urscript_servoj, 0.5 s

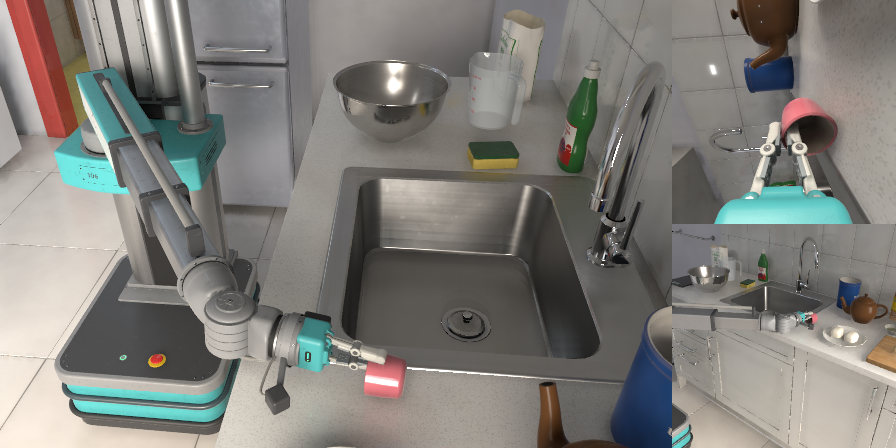R joints -34 181 181 84 -47 4, 777 664 964, 16 99 -7, -1 -7 -100, 4. Torso joints 478. Camera 1299 672 1537, -81 -9 -57, -10 99 -1
servoj([-0.5958, 0.181, 0.181, 1.4742, -0.8211, 0.0685])
rq_move(239)
set_torso([0.478])

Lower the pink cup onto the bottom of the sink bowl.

servoj([-0.5962, 0.180, 0.180, 1.4772, -0.8204, 0.0667])
rq_move(254)
set_torso([0.495])
